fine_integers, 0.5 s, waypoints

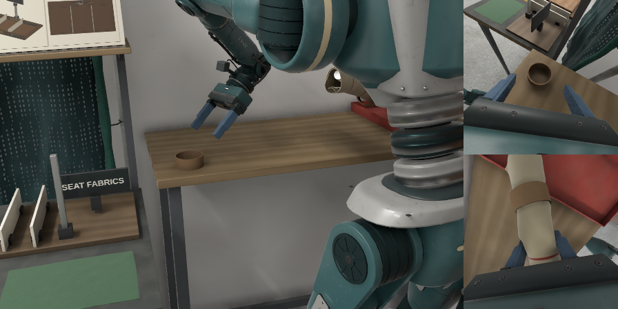R 488 -249 126, -1 0 -100, -87 -50 1, 52. L 468 221 84, -14 73 -67, 99 17 -1, 96. Base. Camera -662 630 427, 87 -36 -33, -40 -92 -4
48755,-24853,12636,27147,-15687,-50,5205,46751,22101,8407,-15556,-18404,-6771,9552,0,0,0

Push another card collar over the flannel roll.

48318,-24302,12637,19125,-24856,-12,4255,45921,24373,6250,-15351,-18239,-6943,9552,12,-2,0
